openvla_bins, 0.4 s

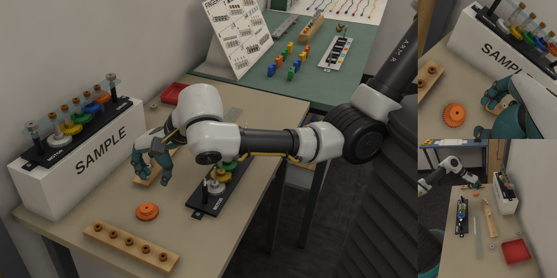R -117 80 759, -2 81 59, -86 -31 40, 34, tips 15 22 124, 23 71 125, 7 71 125, -10 40 66, -22 39 59. Base. Camera 608, 0 -81 -59

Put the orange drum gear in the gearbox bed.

113 159 135 128 130 128 91 128 128 128 128 128 128 128 128 128 128 128 128 128 128 128 128 128 128
